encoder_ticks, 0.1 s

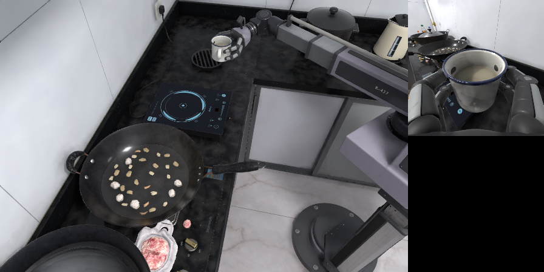R joints -8 94 140 77 -84 2, 748 340 246, -4 98 -22, 100 4 0, 70, tips 18 -44 146, 18 42 147, -18 44 146, -18 -45 146. Torso joints 778. Camera -148 974 974, 55 -33 -77, -53 -85 -2
1957,94,140,2928,1088,2065,70,18,-44,146,18,42,147,-18,44,146,-18,-45,146,778

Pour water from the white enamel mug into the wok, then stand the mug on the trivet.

1921,97,143,2926,1096,2067,55,18,-11,139,18,-9,127,-18,-9,127,-18,10,127,778
